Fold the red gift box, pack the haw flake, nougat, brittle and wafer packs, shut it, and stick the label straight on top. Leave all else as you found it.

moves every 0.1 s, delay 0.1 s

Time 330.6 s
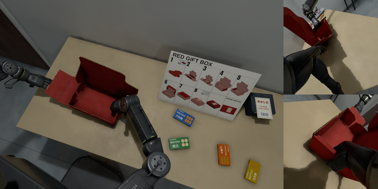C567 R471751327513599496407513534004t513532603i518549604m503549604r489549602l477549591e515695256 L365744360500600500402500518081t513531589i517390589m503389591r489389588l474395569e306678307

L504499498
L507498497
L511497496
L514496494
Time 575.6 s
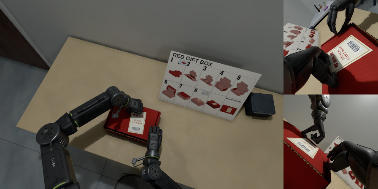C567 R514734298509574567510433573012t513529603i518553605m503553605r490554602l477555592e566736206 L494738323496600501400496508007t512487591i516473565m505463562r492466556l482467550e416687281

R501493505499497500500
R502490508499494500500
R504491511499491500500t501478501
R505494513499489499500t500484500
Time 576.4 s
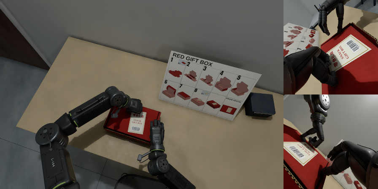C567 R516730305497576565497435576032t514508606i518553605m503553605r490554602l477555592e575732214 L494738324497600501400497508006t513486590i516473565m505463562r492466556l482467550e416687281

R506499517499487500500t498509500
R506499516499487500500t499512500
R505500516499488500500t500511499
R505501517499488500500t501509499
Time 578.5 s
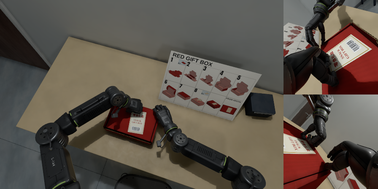C567 R520732321474579555467439572015t513525605i518553605m503553605r490554602l477555592e603702241 L494738324496600501400496508006t513486590i516473565m505463562r492466556l482467550e416687281

hold
hold
R500503500
R500507500
R500510499
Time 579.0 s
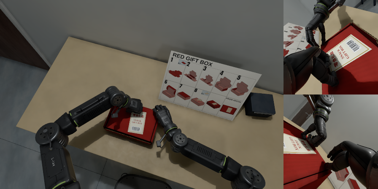C567 R519732321474579555467439572013t513527605i518553605m503553605r490554602l477555592e602703241 L494738324496600501400496508006t513486590i516473565m505463562r492466556l482467550e416687281

R500511499
R500511500t499496501
Rt499492501
Rt499489502
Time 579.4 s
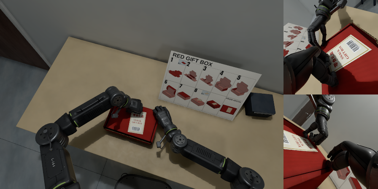C567 R520734320474579555467439572005t513535602i518553605m503553605r490554602l477555592e602704240 L494738323497600501400496508006t512487590i516473565m505463562r492466556l482467550e416687281

R500507502t499485503
R500508501t499483504
R500508501t499481505
R500509501t499479505
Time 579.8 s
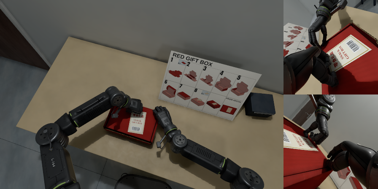C567 R520735320474579556467439572004t513536601i518553605m503553605r490554602l477555592e602704240 L494738323496600501400496508006t512487590i516473565m505463562r492466556l482467550e416687281

R499509502t499476506
R499509502t499473506
R499509502t499471506
R499510502t499468505
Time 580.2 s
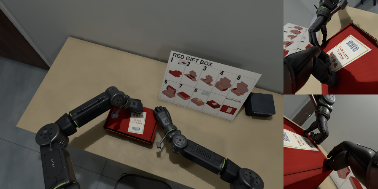C567 R520735320474579556468438572004t513536601i518553605m503553605r490554602l477555592e602704240 L494738323496600501400496508006t512487590i516473565m505463562r492466556l482467550e416687281

Rt499466505
Rt499464504
Rt499461504
Rt500459503
Rt500458503
R499510502t500457503
hold
Rt501458502
R500512502
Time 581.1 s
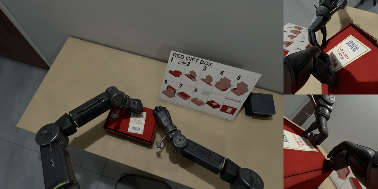C567 R520734320474579556468438572006t513534603i518553605m503553605r490554602l477555592e602704240 L494738323496600501400496508006t512487590i516473565m505463562r492466556l482467550e416687281

hold
Rt502460502
L499502500
R499511500t501461503 L499503500
R499510500
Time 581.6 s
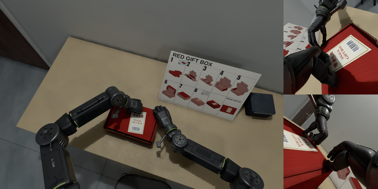C567 R520734321474579556468438572007t514533602i518553605m503553605r490554602l477555592e602704241 L494738323496600501400496508006t512486590i516473565m505463562r492466556l482467550e416687281

Rt501460503 L500504500
hold
R500510501t502459502 L501503500
L501503500
Rt502460501 L502504500
Rt502461501 L502504500
L503504499
R499510500t502462502 L503503499
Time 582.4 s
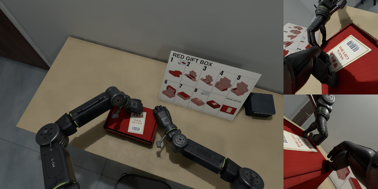C567 R520734321474579556468438572008t514532602i518553605m503553605r490554602l477555592e602704241 L494738323496600501400496507007t512487591i516473565m505463562r492466556l482467550e416687281

L504503499
hold
Rt502462502 L504504499
L504503499
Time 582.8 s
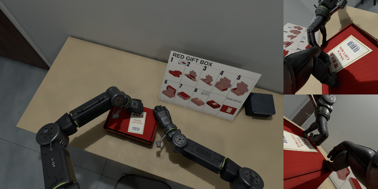C567 R519734321474579556467438572009t513532602i518553605m503553605r490554602l477555592e602704241 L495738323496600501400496507008t512489591i516473565m505463562r492466556l482467550e417687281

L505503499
Rt503462502 L505503499
L505503498
Rt503461502 L506503498
hold
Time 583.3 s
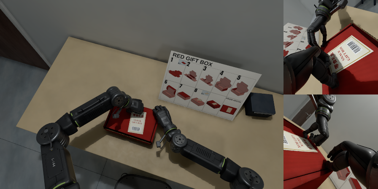C567 R519734321474579556467438572009t513531602i518553605m503553605r490554602l477555592e602704241 L495738323496600501400496507010t512490591i516473565m505463562r492466556l482467550e417687281

L507503498
Rt504461501
R501511500 L507503498
R501510500t505462501 L508503498
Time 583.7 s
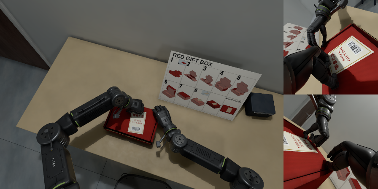C567 R519734321474579556467438572009t513531603i518553605m503553605r490554602l477555592e602703241 L496738323496600501400496507011t512492592i516473565m505463562r492466556l482467550e417688282

hold
R501510499 L508503498
L508503498499500499500
L509503497
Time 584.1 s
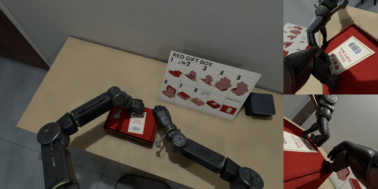C567 R519734321474579556467439572010t513530602i518553605m503553605r490554602l477555592e602703241 L496738323496600501400496507013t512493592i516473565m505463562r492466556l482467550e418687282

Rt505463502 L509503497
Rt505465501 L507502498
Rt504465501
Rt503466501 L507503499
